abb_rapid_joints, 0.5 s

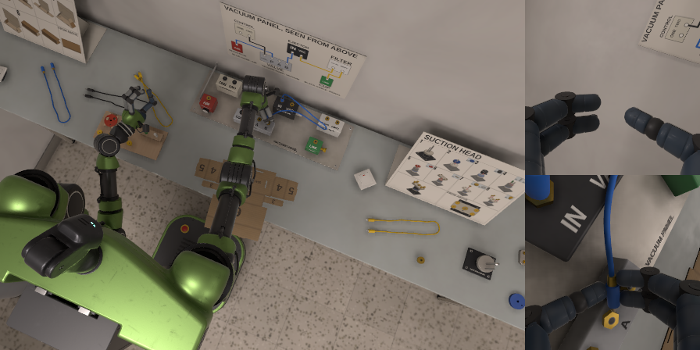R joints -13 47 47 -3 -79 148, 702 -136 43, -24 -45 -86, -68 -55 48, 8, tips 0 -13 130, 12 12 131, -12 13 131. L joints 20 -17 134 52 -51 -35, 534 250 323, 84 -16 52, 46 -30 -84, 23, tips 0 20 130, 12 -19 130, -12 -19 131. Torso joints 639. Base. Camera 170 -328 1438, 21 8 -97, 39 -92 0
T_ROB_R: MoveAbsJ [-13.2,46.7,47.0,-2.8,-79.4,147.7], vmax, fine, tool0;
T_ROB_R: g_MoveTo 8.5;
T_ROB_R: Set_thumb [0.0,-13.4,129.8];
T_ROB_R: Set_index [11.5,11.5,130.8];
T_ROB_R: Set_middle [-11.5,12.9,131.1];
T_ROB_L: MoveAbsJ [20.2,-17.5,134.4,52.4,-51.1,-35.2], vmax, fine, tool0;
T_ROB_L: g_MoveTo 22.6;
T_ROB_L: Set_thumb [0.0,20.3,129.6];
T_ROB_L: Set_index [11.5,-19.3,130.5];
T_ROB_L: Set_middle [-11.5,-19.4,130.6];
Set_torso [638.8];
Set_base [0.0,0.0,0.0];

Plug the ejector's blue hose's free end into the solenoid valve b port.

T_ROB_R: MoveAbsJ [-13.2,46.5,48.3,-2.8,-80.5,147.7], vmax, fine, tool0;
T_ROB_R: g_MoveTo 0.0;
T_ROB_R: Set_thumb [0.0,-2.3,122.8];
T_ROB_R: Set_index [11.5,4.5,126.8];
T_ROB_R: Set_middle [-11.5,3.9,126.1];
T_ROB_L: g_MoveTo 23.0;
T_ROB_L: Set_thumb [0.0,20.7,129.4];
T_ROB_L: Set_index [11.5,-19.3,130.3];
T_ROB_L: Set_middle [-11.5,-20.0,130.4];
